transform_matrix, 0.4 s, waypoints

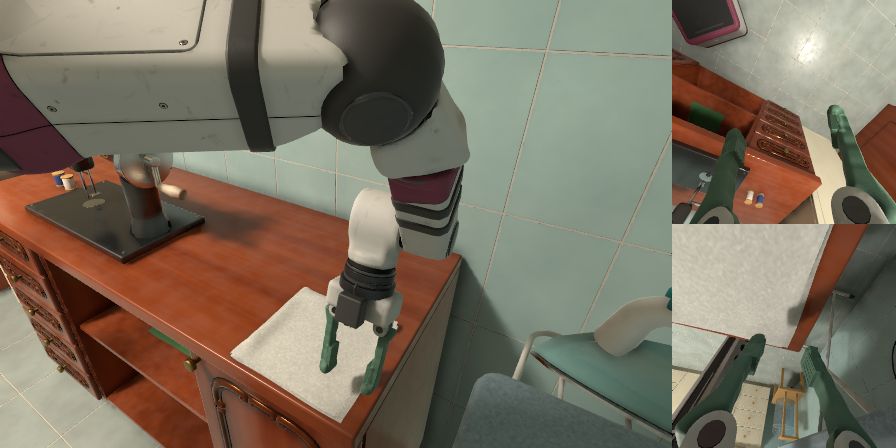R 90 -518 54, -21 21 -96, -70 -71 0, 46. L 532 382 209, 0 0 -100, 0 100 0, 100. Camera -233 -418 465, 85 -20 -49, -23 -97 1
right matrix: 0.679 -0.704 -0.207 0.090 -0.673 -0.710 0.208 -0.518 -0.294 -0.002 -0.956 0.054; gripper: 0.046
left matrix: -1.000 0.000 0.000 0.532 0.000 1.000 0.000 0.382 0.000 0.000 -1.000 0.209; gripper: 0.100

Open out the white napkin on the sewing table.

right matrix: 0.706 -0.705 -0.060 0.093 -0.704 -0.709 0.049 -0.509 -0.077 0.008 -0.997 0.017; gripper: 0.026
left matrix: -1.000 0.000 0.000 0.532 0.000 1.000 0.000 0.383 0.000 0.000 -1.000 0.209
